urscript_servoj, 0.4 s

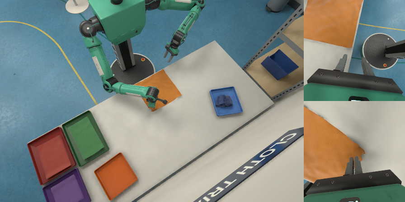R joints 49 9 -37 80 -144 114 171, 664 -99 834, 1 0 -100, 72 -69 0, 5. L joints 41 69 -55 136 80 -67 -27, 395 202 873, 7 -47 -88, -100 -5 -6, 46. Torso joints 596. Base. Camera 1022 -309 2015, -31 17 -94, 52 85 -1
servoj([0.8511, 0.1562, -0.6414, 1.3911, -2.5201, 1.9883, 2.9880]) # right
rq_move(245) # right
servoj([0.7222, 1.1960, -0.9640, 2.3811, 1.3960, -1.1673, -0.4779]) # left
rq_move(148) # left
set_torso([0.596])
set_base([0.000, 0.000, 0.0000])

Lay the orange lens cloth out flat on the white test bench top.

servoj([0.8638, 0.1437, -0.6429, 1.3588, -2.5252, 1.9859, 2.9962]) # right
rq_move(238) # right
servoj([0.7232, 1.1923, -0.9668, 2.3764, 1.4061, -1.1707, -0.5313]) # left
rq_move(157) # left
set_base([0.000, 0.000, -0.0002])
